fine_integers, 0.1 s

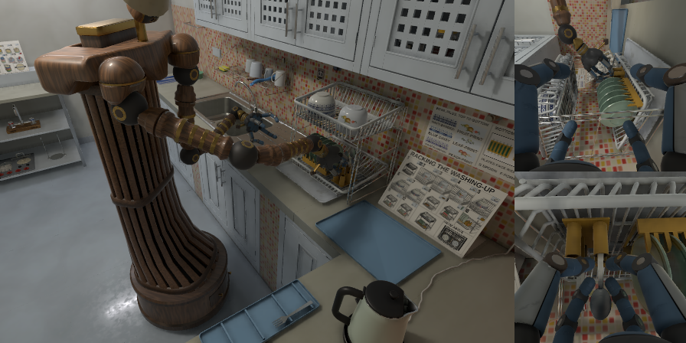R 875 260 125, 49 55 -68, -17 82 54, 32, tips 0 -26 179, 25 0 178, 0 25 179, -26 0 179. L 472 405 210, 84 -54 -10, -44 -56 -70, 129, tips 0 74 179, 74 0 179, 0 -75 179, -74 0 179. Base. Camera 799 -1179 980, -20 82 -54, 97 24 0
87497,26001,12512,-131,24769,8000,3150,0,-2586,17902,2538,-7,17850,-45,2524,17863,-2552,-10,17887,47181,40471,21003,-17353,13997,-20075,12949,0,7448,17884,7423,14,17898,30,-7461,17895,-7419,4,17887,0,0,0

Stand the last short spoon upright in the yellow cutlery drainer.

87483,26009,12508,-131,24782,7995,2786,0,-2186,17902,2238,-7,17850,-45,2224,17863,-2252,-10,17887,47177,40442,21020,-17340,14009,-20061,13009,0,7476,17885,7490,14,17901,30,-7500,17895,-7486,4,17889,0,-11,1
